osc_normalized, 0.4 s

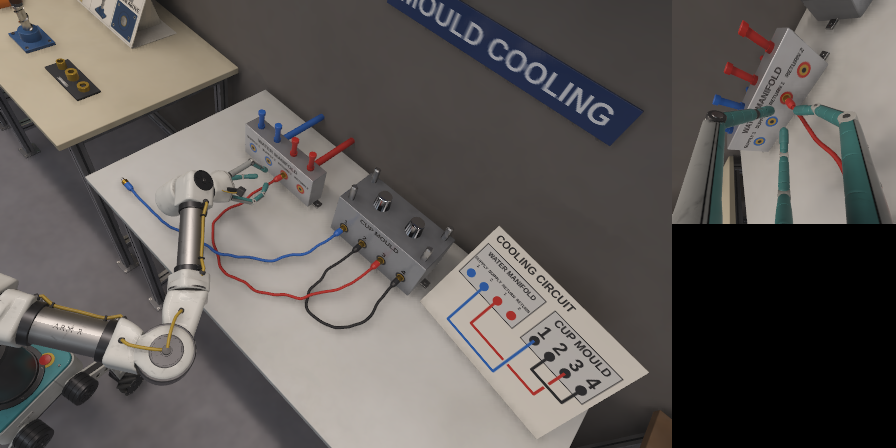R 731 -391 92, 88 -18 -44, -43 9 -90, 34, tips 0 -23 200, 20 11 200, -20 12 200. Base. Camera 63 -832 1030, 57 16 -81, 49 -85 18

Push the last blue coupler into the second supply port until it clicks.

[-0.298, 0.295, 0.126, 0.008, 0.053, 0.409, 0.50, 0.000, -0.016, 0.001, 0.014, 0.010, 0.001, -0.014, 0.011, 0.003, 0.000, 0.000, 0.000]
